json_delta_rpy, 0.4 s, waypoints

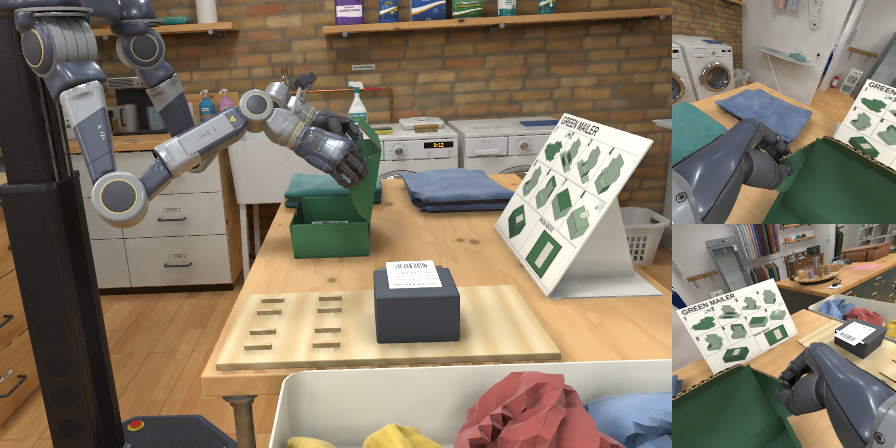R 616 -136 1052, 56 49 -67, 66 -75 0, 0, tips 15 39 123, 19 52 126, 4 51 124, -12 48 121, -28 49 110. L 615 142 1051, 57 -48 -67, -65 -76 0, 0, tips 16 -40 124, 22 -53 125, 5 -50 125, -12 -47 121, -27 -49 110. Base. Camera 613 -1313 1283, -4 96 -28, 100 3 -5

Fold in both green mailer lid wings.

{"right": {"position": {"x": -4.0, "y": 39.4, "z": -0.8}, "rotation": {"roll": -0.2, "pitch": -0.1, "yaw": -6.8}, "thumb": {"thumb_x": 1.1, "thumb_y": 24.4, "thumb_z": -10.7}, "index": {"index_x": 0.8, "index_y": -17.2, "index_z": -8.5}, "middle": {"middle_x": 0.1, "middle_y": -3.8, "middle_z": -2.4}, "ring": {"ring_x": 0.0, "ring_y": -2.0, "ring_z": -1.0}, "little": {"little_x": 0.0, "little_y": 0.7, "little_z": 0.0}}, "left": {"position": {"x": -3.8, "y": -40.0, "z": 0.4}, "rotation": {"roll": -0.4, "pitch": 0.1, "yaw": 6.8}, "thumb": {"thumb_x": 1.3, "thumb_y": -26.1, "thumb_z": -12.1}, "index": {"index_x": -1.9, "index_y": 13.9, "index_z": -6.2}, "middle": {"middle_x": 0.2, "middle_y": 7.4, "middle_z": -3.6}, "ring": {"ring_x": 0.0, "ring_y": 3.0, "ring_z": -2.0}, "little": {"little_x": 0.0, "little_y": 0.1, "little_z": 0.0}}, "base": {"forward": 0.0, "left": 0.1, "turn_left": 0.0}}
